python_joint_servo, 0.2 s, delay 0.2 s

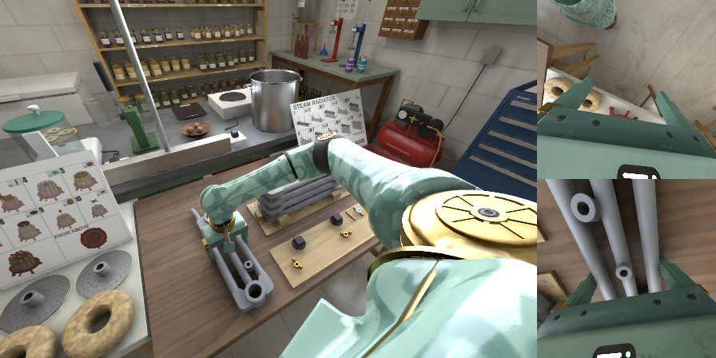R joints 79 44 -100 96 95 -81 93, 467 -227 3, 0 0 -100, 22 98 0, 101. L joints -16 82 48 134 161 -146 101, 298 399 289, -1 -1 -100, -1 100 -1, 110. Torso joints 306. Base. Head -46 40. Camera 137 -61 579, 53 -55 -65, -72 -69 0
right.servo_j([1.372, 0.761, -1.749, 1.682, 1.664, -1.417, 1.626])
right.gripper.move(0.101)
left.servo_j([-0.271, 1.428, 0.833, 2.339, 2.806, -2.556, 1.762])
left.gripper.move(0.110)
torso.move(0.306)
base.move(0.000, 0.000, 0.000)
head.move(-0.804, 0.704)

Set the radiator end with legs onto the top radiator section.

right.servo_j([1.439, 0.794, -1.742, 1.758, 1.730, -1.486, 1.673])
right.gripper.move(0.085)
left.servo_j([-0.277, 1.418, 0.845, 2.343, 2.817, -2.573, 1.772])
